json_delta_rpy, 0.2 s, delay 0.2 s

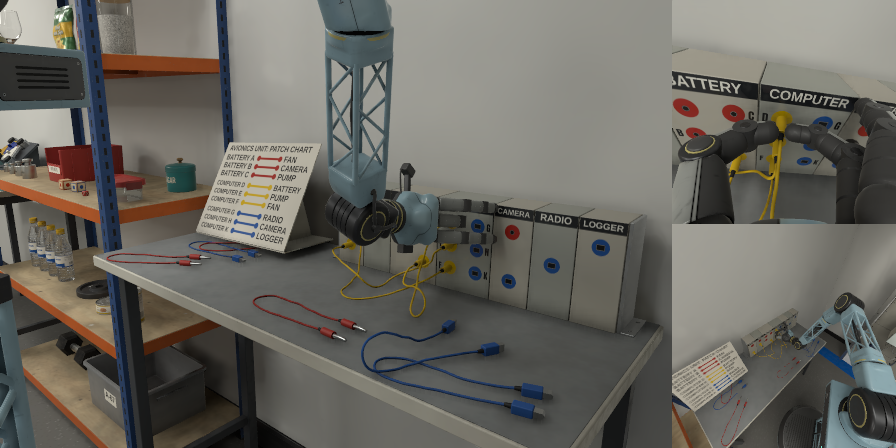R 604 -592 157, 88 -44 -21, -42 -90 11, 6, tips 0 -18 158, 30 94 176, 0 11 160, -30 95 176. Base. Camera -469 -713 412, 92 31 -24, 32 -95 -1

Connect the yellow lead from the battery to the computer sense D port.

{"arm": {"position": {"x": -0.1, "y": -0.3, "z": -0.2}, "grip": 0.05, "thumb": {"thumb_x": 0.0, "thumb_y": -4.6, "thumb_z": 2.2}, "middle": {"middle_x": 0.0, "middle_y": 6.3, "middle_z": 2.8}}}
